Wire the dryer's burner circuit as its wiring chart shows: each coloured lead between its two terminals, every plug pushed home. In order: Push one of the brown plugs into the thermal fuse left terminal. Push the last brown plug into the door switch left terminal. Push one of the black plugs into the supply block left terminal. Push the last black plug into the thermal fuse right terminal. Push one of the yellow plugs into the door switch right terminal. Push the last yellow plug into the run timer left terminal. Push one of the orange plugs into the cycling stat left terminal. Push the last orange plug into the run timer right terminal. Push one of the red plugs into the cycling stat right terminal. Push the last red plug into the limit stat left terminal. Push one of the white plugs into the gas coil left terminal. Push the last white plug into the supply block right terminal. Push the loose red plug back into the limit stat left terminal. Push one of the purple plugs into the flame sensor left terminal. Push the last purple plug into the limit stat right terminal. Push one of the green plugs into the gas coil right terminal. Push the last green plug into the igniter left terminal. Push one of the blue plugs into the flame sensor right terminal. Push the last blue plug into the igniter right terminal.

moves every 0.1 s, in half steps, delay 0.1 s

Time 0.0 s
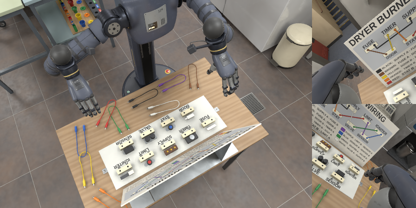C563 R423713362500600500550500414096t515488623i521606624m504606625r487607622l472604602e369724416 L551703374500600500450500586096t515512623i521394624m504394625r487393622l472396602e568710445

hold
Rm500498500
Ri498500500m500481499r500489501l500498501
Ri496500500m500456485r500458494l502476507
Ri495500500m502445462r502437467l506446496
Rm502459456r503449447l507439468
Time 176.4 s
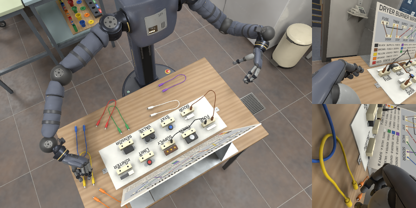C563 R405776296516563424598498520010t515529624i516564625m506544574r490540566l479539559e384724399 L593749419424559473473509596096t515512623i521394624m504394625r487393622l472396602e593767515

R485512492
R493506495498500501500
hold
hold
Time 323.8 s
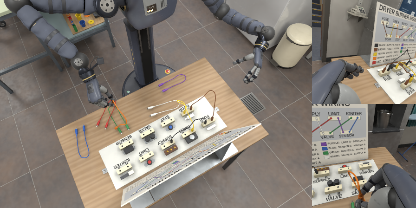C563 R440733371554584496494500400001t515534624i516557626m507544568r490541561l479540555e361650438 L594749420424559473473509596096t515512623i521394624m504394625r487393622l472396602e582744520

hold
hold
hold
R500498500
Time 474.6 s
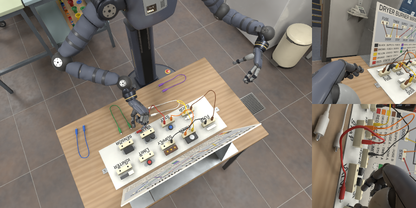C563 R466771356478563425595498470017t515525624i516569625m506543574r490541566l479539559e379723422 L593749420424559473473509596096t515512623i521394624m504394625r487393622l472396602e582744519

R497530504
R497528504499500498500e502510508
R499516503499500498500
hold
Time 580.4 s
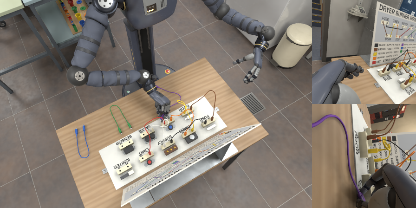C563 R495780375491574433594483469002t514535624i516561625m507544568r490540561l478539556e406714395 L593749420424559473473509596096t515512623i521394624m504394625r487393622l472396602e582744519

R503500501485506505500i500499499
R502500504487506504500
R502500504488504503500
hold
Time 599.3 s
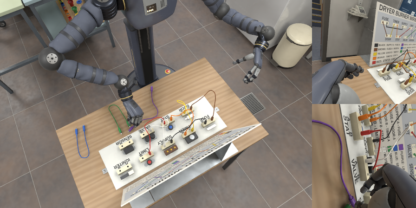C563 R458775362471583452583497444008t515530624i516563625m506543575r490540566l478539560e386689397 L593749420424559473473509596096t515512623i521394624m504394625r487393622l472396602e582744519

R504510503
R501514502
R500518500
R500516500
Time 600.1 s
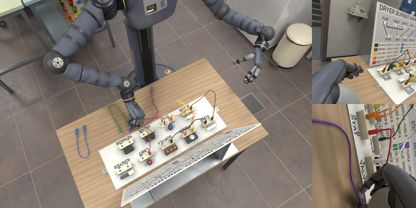C563 R459780363470583453582497443008t515530624i516563625m506543575r490540566l478539560e389691395 L593749420424559473473509596096t515512623i521394624m504394625r487393622l472396602e582744519

hold
hold
hold
R496500495t501500500
R491500491
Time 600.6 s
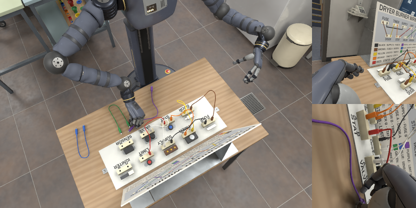C563 R459781363470583453582497443008t514530624i516563625m506543575r490540566l478539560e389691396 L593749420424559473473509596096t515512623i521394624m504394625r487393622l472396602e582744519

R489500490
R489502490
R490502489t501499501
R490502489
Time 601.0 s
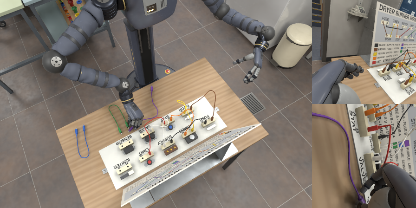C563 R457781361470583453582497443007t515531624i516563625m506543575r490540566l478539560e387691396 L593749420424559473473509596096t515512623i521394624m504394625r487393622l472396602e582744519

R490502489
R494504492
R496504495t501498500
hold
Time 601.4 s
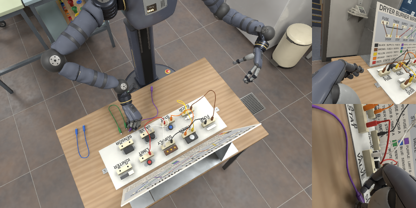C563 R456780359470583453582497443007t515531625i516563625m506543575r490540566l478539560e386690397 L593749420424559473473509596096t515512623i521394624m504394625r487393622l472396602e582744519

hold
hold
hold
R497504499
R497506499
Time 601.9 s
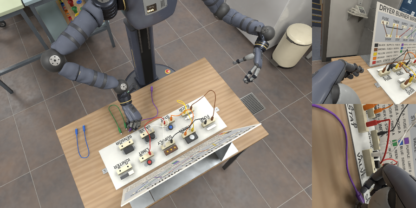C563 R455780359470583453582497443008t515531624i516563625m506543575r490540566l478539560e386690397 L593749420424559473473509596096t515512623i521394624m504394625r487393622l472396602e582744519

Rt502498500
hold
hold
Rt502498501
hold
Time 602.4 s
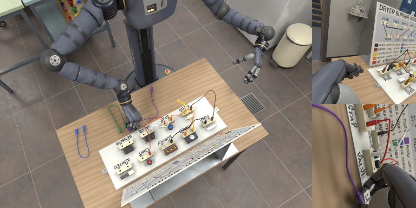C563 R455781359470583453582497443008t515531624i516563625m506543575r490540566l478539560e386690397 L594749420424559473473509596096t515512623i521394624m504394625r487393622l472396602e582744519

R499506498
R498506496504500505500
R498506496506500508500t503498501
R499506498505500506500
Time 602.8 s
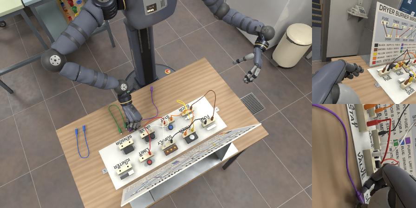C563 R455781359468583455582501443008t515530624i516563625m506543575r490540566l478539560e387690396 L594749420424559473473509596096t515512623i521394624m504394625r487393622l472396602e582744519

Rt502498501
hold
hold
R496504500505494496500i499501500
R494502501509486491500t501498500
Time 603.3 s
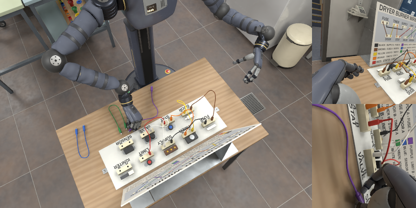C563 R456781359467583455582502443008t515530625i515563625m506543575r490540566l478539560e386689397 L594749420424559473473509596096t515512623i521394624m504394625r487393622l472396602e582744519

R493502499510484489500
R495502498510486489500
R496502497507490492500
hold
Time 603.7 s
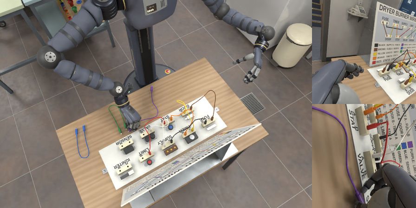C563 R455780359478588458588499452008t516530624i515563625m506543575r490540566l478539560e382687400 L593749420424559473473509596096t515512623i521394624m504394625r487393622l472396602e582744519

hold
Rt500499500
R498504501498502501500
R498504501491506504500
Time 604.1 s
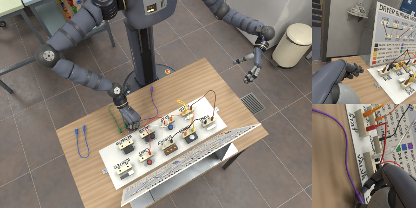C563 R455780359479588458588499453008t515530624i515563625m506543575r490540566l478539560e382687400 L593749420424559473473509596096t515512623i521394624m504394625r487393622l472396602e582744519

R501502502486508507500
R504502503484508508500
R506504504486508507500
R504502503490506503500t500500501
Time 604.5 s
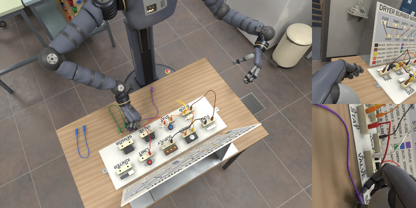C563 R456781359471582450585498447010t514528624i515563625m506543575r490540566l478539560e385690398 L593749420424559473473509596096t515512623i521394624m504394625r487393622l472396602e582744519

Re510500493
Rt501502500
hold
hold
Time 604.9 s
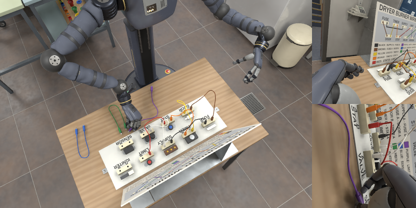C563 R455780359471581449585497447009t514529625i515563625m506543575r490540566l478539560e386690397 L593749420424559473473509596096t515512623i521394624m504394625r487393622l472396602e582744519

R500502500t501507499i500496500
hold
Rt501506500i501495500
Rt501504500i501495500
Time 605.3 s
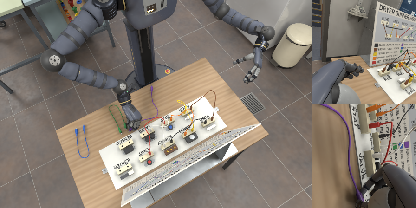C563 R455781359471581450585497447002t514535624i516560625m506543575r490540566l478539560e386690397 L593749420424559473473509596096t515512623i521394624m504394625r487393622l472396602e582744519

Rt500499500i500497500
Rt501504499i500496499m500500499r500500499l501500499
Rt501506498i501495498m500500497r500500497l501500497
Rt501505499i500497499
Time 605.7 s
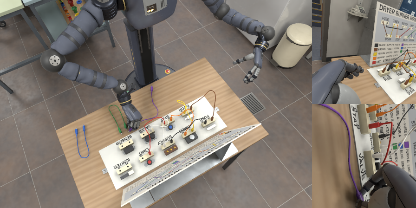C563 R456781359471581450585497447001t514535624i516558626m506543574r490540565l479539559e386690397 L593749420424559473473509596096t515512623i521394624m504394625r487393622l472396602e582744519

Rt501506499i500496499m500500497r500500497l500500497
Rm500500497r500500497l500501498
Ri501495499m500500497
hold
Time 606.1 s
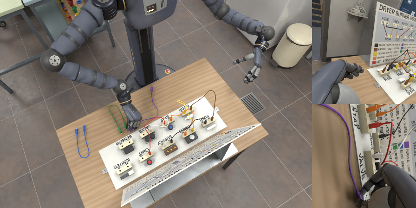C563 R456781359471581450585497447000t514536625i516558626m507544570r490540562l479540556e386690397 L593749420424559473473509596096t515512623i521394624m504394625r487393622l472396602e582744519

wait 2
R499504498
R497504499501500502500
Rt501504499i500497499r500501499
Rr500501500
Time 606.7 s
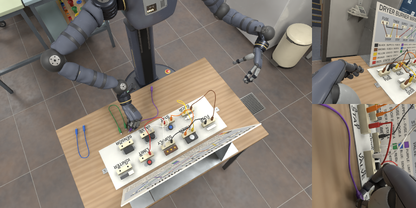C563 R455781359471581450585498447000t514536625i516558626m507544569r490540561l479540555e386690397 L594749420424559473473509596096t515512623i521394624m504394625r487393622l472396602e582744519

R497506499t501503499
Rm500500501r500500501
R497506499500500500500l500500501
Rr500500501
Ri500497499m500500501
hold
R496506497
Rr500500501
R496508497t502503499
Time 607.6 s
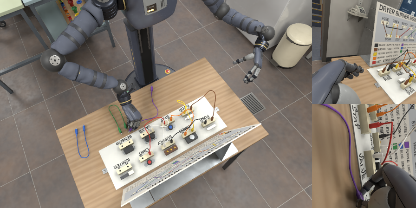C563 R456781359471581449585497447001t514535624i516558626m507544571r490541563l478540556e386690397 L594749420424559473473509596096t515512623i521394624m504394625r487393622l472396602e582744519

R496510497
hold
R496510497
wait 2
R496506497t502507498i501495498r500500499
R496502497i501494498m500500498r500500498l501500499
R496498495t502508498m500500497r500500497l501500498
R496496495t502507498
R497492495495494498500t502506499i501495499m500500497r500501498l500501498
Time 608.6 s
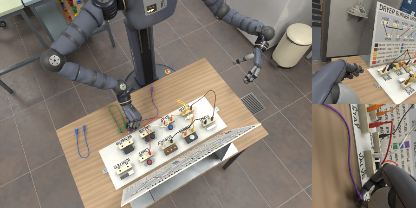C563 R455780358471581450585498447000t515536624i516558625m507544569r490541561l479540555e386690397 L593749419424559474473508596096t515512623i521394624m504394625r487393622l472396602e582744519

R501490493491488495500t501504499i501496499m500500499l500500499
R504492489489484492500
R504498485487482491500l500500501
R504502485487482491500m500500501r500500501
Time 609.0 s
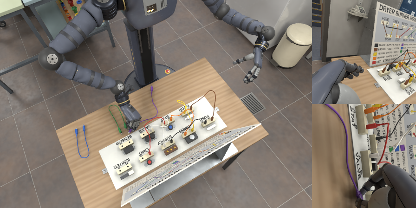C563 R456779356479579442589491455000t515536624i516558626m507544567r490542560l479540554e383690400 L593749420424559473473509596096t515512623i521394624m504394625r487393622l472396602e582744519

R505502487489484492500
R504502489493488495500
R502504495494492496500
R501506497
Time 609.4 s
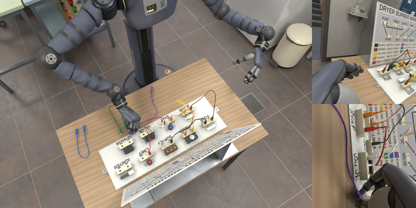C563 R457779353489575435593484466000t515536624i516558626m507544568r490542560l478541555e381691401 L593749420424559473473509596096t515512623i521394624m504394625r487393622l472396602e582744519

hold
hold
Rt501504499i500497499
Rt500501500i500499500
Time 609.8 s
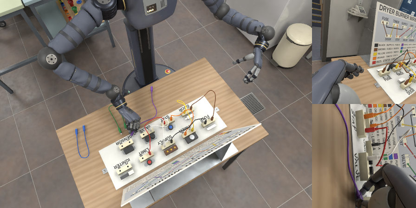C563 R457780353490575434593483467000t515536624i516558626m507544568r490542560l478541555e382691401 L593749420424559473473509596096t515512623i521394624m504394625r487393622l472396602e582744519

R500502500t500499500i500501500
Rt500498500i500502500
R500502500t501497500i500502500
Ri500502500
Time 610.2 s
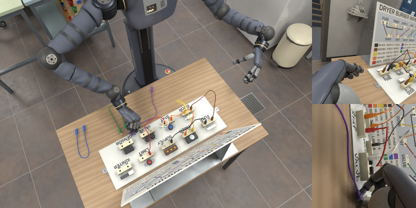C563 R457780353490575434593483467003t515534624i516560626m507544568r490542560l478541555e382691401 L593749420424559473473509596096t515512623i521394624m504394625r487393622l472396602e582744519

hold
Rt500499500m500500501r500500501l500500501
hold
hold
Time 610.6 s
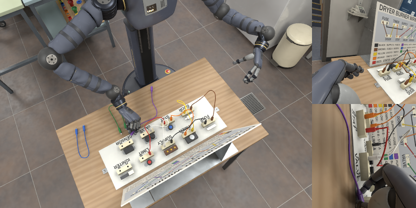C563 R457780353490575434593483467005t515532624i516562626m507544568r490542561l478541555e382691401 L593749420424559473473509596096t515512623i521394624m504394625r487393622l472396602e582744519

R501502502498502501500
R504502503494506501500
R504504505494506501500m500500501r500499501
R504504505494506501500
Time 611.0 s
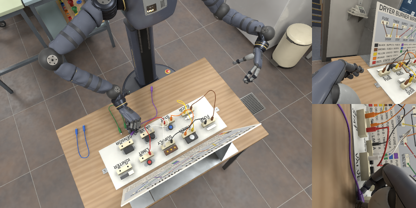C563 R457780353488573432592483465005t514532624i516562626m507544569r490542561l478541556e383693400 L593749420424559473473509596096t515512623i521394624m504394625r487393622l472396602e582744519

hold
Rt502500500
hold
Rt503499500
hold
Rt504499500
R500504500t504499501
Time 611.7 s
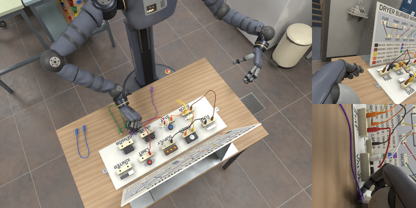C563 R458780354486571431591482463005t513532624i516561625m507544570r490541562l478541556e384694399 L593749420424559473473509596096t515512623i521394624m504394625r487393622l472396602e582744519

Ri499499499
hold
Rt505499501
hold
Rt504504500i500498500m499500505r500499504l501498504
R499504498t502506500i500497501
Rt502506500r500500503
